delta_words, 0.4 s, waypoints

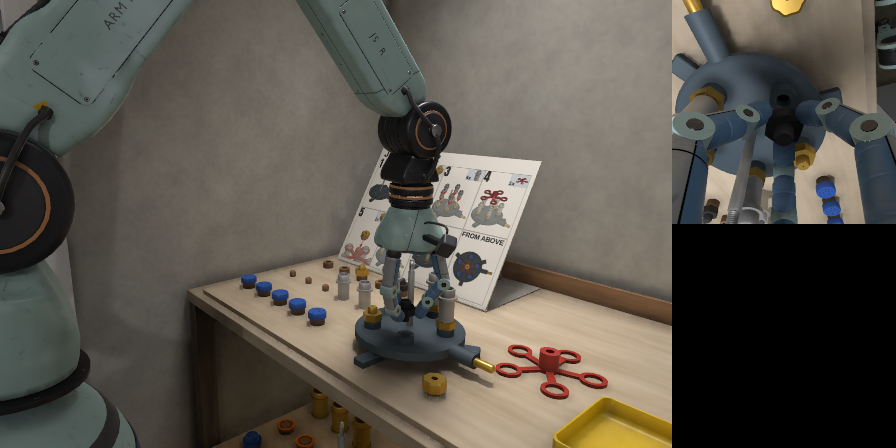R 100 283 684, -1 100 0, -99 -1 13, 23, tips 0 -19 147, 16 10 146, -18 10 146. Camera 379, 0 23 97, 100 0 0

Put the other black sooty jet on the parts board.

R up 74 away 37 cw 2 close 15t500512495i487492493m514492493
